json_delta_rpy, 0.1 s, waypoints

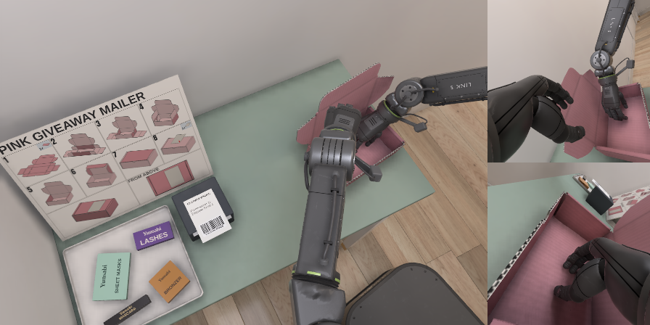R 572 -40 796, -4 2 -100, 20 98 2, 30, tips 13 18 105, 18 61 106, 3 61 106, -10 61 102, -23 62 92. L 564 107 1042, 13 -25 -96, -53 80 -28, 39, tips 13 -13 104, 18 -66 105, 3 -65 105, -11 -65 102, -23 -67 92. Base. Camera 372 501 1738, 34 -24 -91, -58 -81 0

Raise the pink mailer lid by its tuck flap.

{"right": {"position": {"x": -0.8, "y": -0.6, "z": -6.5}, "rotation": {"roll": 0.2, "pitch": 0.5, "yaw": -0.7}, "grip": 0.36, "thumb": {"thumb_x": -0.7, "thumb_y": 0.6, "thumb_z": -0.8}, "middle": {"middle_x": 0.3, "middle_y": 0.3, "middle_z": 0.4}, "ring": {"ring_x": 0.0, "ring_y": -0.2, "ring_z": 0.0}, "little": {"little_x": 0.0, "little_y": -0.2, "little_z": 0.0}}, "left": {"position": {"x": 9.9, "y": -17.3, "z": 20.6}, "rotation": {"roll": -3.2, "pitch": 0.2, "yaw": 11.0}, "thumb": {"thumb_x": 0.1, "thumb_y": 0.0, "thumb_z": 0.0}, "index": {"index_x": 0.0, "index_y": 0.2, "index_z": 0.0}, "middle": {"middle_x": -0.3, "middle_y": -0.3, "middle_z": 0.8}, "ring": {"ring_x": 0.0, "ring_y": -0.1, "ring_z": 0.0}, "little": {"little_x": 0.0, "little_y": -0.2, "little_z": 0.0}}, "base": {"forward": 0.0, "left": -0.1, "turn_left": 0.0}}
